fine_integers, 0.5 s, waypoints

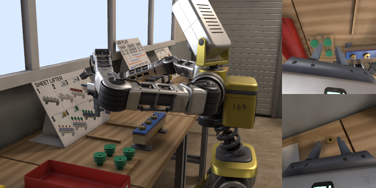R 684 -441 52, 68 -16 -71, -22 -98 1, 52. L 429 149 180, 0 0 -100, -41 -91 0, 43. Base. Camera -4 1193 526, 25 -94 -24, -96 -27 2
68409,-44064,5229,28108,-3038,11450,5218,42938,14857,18043,-30725,6518,-6,4252,0,0,0

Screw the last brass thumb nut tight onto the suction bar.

70286,-44912,4153,28081,-2945,11584,5218,42905,14875,18044,-30730,6520,8,4252,2,4,1
